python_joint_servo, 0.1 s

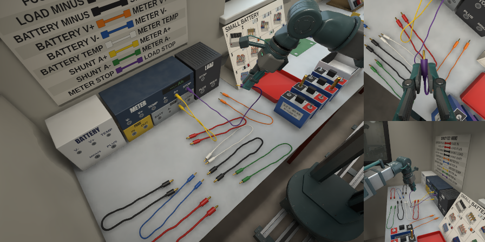R joints 57 106 44 44 4 -84 -9, 397 -504 247, 25 -28 -93, -74 -67 0, 11. Torso joints 680. Base. Camera 850 -234 700, -33 -51 -80, -79 61 -6
arm.servo_j([0.991, 1.845, 0.044, 0.044, 0.062, -1.465, -0.153])
arm.gripper.move(0.011)
torso.move(0.680)
base.move(0.000, 0.000, 0.000)

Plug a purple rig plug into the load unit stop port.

arm.servo_j([1.012, 1.789, 0.062, 0.062, -0.016, -1.404, 0.048])
arm.gripper.move(0.000)
